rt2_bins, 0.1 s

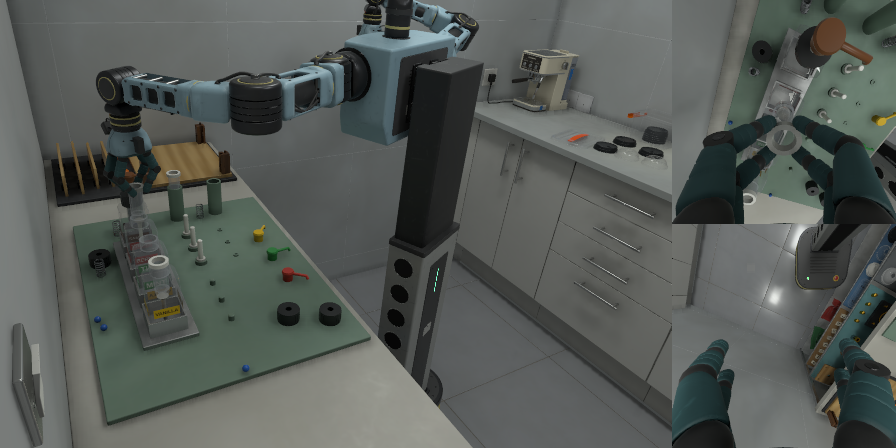R 339 -331 380, 0 0 -100, 0 100 0, 112, tips 19 -66 131, 19 66 131, -19 66 131, -19 -66 131. L 325 583 243, 2 -1 -100, -5 -100 1, 15, tips 19 16 130, 19 -15 130, -19 -16 130, -19 16 130. Base. Camera -613 1149 736, 50 -72 -48, -80 -60 6

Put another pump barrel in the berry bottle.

0 128 128 128 128 128 128 0 128 128 128 128 128 128 128 128 128 128 128 128 128 128 126 128 128 128 253 128 128 128 128 128 128 128 128 128 128 128 128 128 128 128
